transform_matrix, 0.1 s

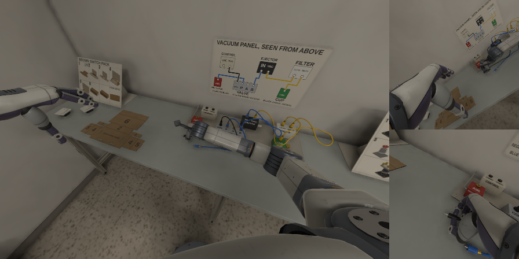R 643 -92 19, 14 35 -93, 93 -37 0, 1, tips 17 35 106, 18 57 108, 7 45 62, -10 41 56, -22 42 51. L 459 220 377, 26 -22 -94, -72 60 -34, 96, tips 15 12 123, 21 -106 124, 4 -106 125, -13 -107 122, -28 -104 102. Base. Head -13 46. Camera 128 -19 617, 68 -16 -72, -23 -97 0
right matrix: 0.339 0.931 0.137 0.643 0.863 -0.365 0.349 -0.092 0.374 0.000 -0.927 0.019; gripper: 0.001; thumb: 0.017 0.035 0.106; index: 0.018 0.057 0.108; middle: 0.007 0.045 0.062; ring: -0.010 0.041 0.056; little: -0.022 0.042 0.051
left matrix: -0.643 -0.719 0.263 0.459 -0.766 0.603 -0.223 0.220 0.002 -0.345 -0.939 0.377; gripper: 0.096; thumb: 0.015 0.012 0.123; index: 0.021 -0.106 0.124; middle: 0.004 -0.106 0.125; ring: -0.013 -0.107 0.122; little: -0.028 -0.104 0.102
base: 0.000 0.000 0.000
head: -0.234 0.801

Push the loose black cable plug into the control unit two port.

right matrix: 0.338 0.931 0.136 0.643 0.863 -0.364 0.350 -0.091 0.375 -0.001 -0.927 0.031; thumb: 0.019 0.042 0.103; index: 0.019 0.049 0.104; middle: 0.007 0.045 0.061; ring: -0.010 0.043 0.055
head: -0.232 0.801
